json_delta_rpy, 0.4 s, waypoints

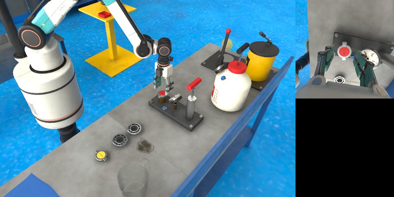R 422 -471 131, 0 -1 -100, -2 -100 1, 69. Camera -334 -1078 939, 53 51 -68, 68 -73 -2

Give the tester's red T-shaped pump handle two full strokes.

{"arm": {"position": {"x": -2.3, "y": -77.7, "z": 142.2}, "rotation": {"roll": -10.1, "pitch": -5.9, "yaw": 1.9}}}
